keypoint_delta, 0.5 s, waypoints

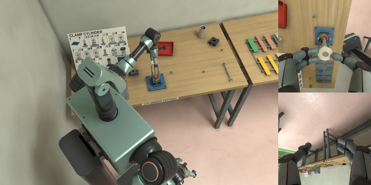R 137 1371 390, 33 85 42, -79 0 61, 70, tips 0 -44 145, 12 43 147, -12 43 147. L -11 1233 1029, 1 100 -1, 14 -1 -99, 29, tips 0 26 130, 12 -21 130, -12 -21 131. Base. Camera 2317, -7 84 54, 100 9 0

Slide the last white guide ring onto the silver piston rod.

R500500500497500503504500498t500501500i500500500m500500500 L504513502498500514502499485t500496498i500502500m500505498 B500500500
